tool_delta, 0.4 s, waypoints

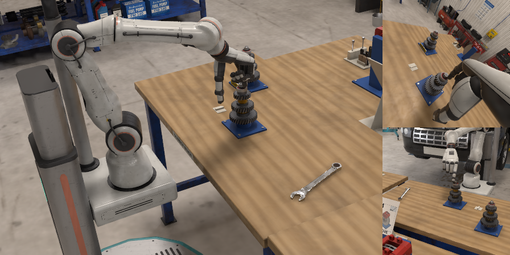R 66 808 1632, 0 100 1, 66 -1 75, 78, tips 21 0 177, 19 136 177, 9 62 105, -14 57 93, -30 55 85. Base. Camera 998, -5 50 86, 100 10 0

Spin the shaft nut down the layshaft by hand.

R526496501501500500497i503495501m500500499r500500500l500500500 B500500500
